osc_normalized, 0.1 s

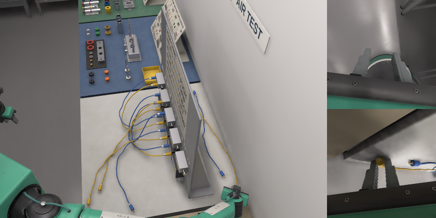R 652 -739 16, 73 11 -67, -14 99 0, 14. L 395 346 163, 25 9 -96, 34 -94 0, 40. Base. Camera -95 -759 1355, 58 31 -76, 47 -88 0

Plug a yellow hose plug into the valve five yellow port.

[0.000, 0.000, 0.000, 0.000, 0.000, 0.000, 1.00, 0.000, 0.000, 0.000, 0.000, 0.000, 0.000, 0.28, 0.000, 0.000, 0.000]
